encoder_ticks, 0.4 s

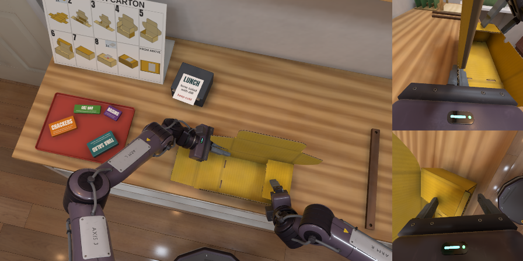R joints 56 45 -84 118 -61 -54 33, 443 -101 953, 49 7 -87, -81 -34 -48, 98. L joints 67 34 -108 58 -11 52 -132, 565 74 925, 0 -90 -44, -100 0 0, 2. Torso joints 855. Base. Camera 258 108 2023, 31 7 -95, 21 -98 0
2683,2557,1094,3390,1356,1430,2421,98,2806,2429,815,2708,1920,2641,548,2,855,0,0,2048

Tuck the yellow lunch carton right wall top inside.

2751,2545,1071,3342,1269,1525,2181,103,2805,2431,817,2710,1923,2639,546,0,855,0,0,2048
